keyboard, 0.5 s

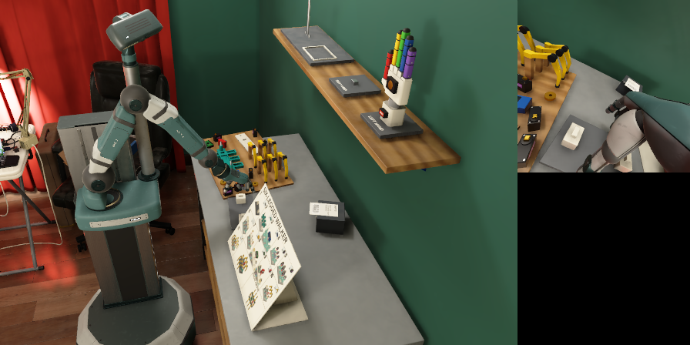R -76 1154 1489, 1 98 22, 100 0 -3, 72, tips 15 -12 123, 15 106 124, 6 44 76. Base. Camera 1258, 0 58 81, 100 0 0

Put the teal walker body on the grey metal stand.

B -13 0 3.1
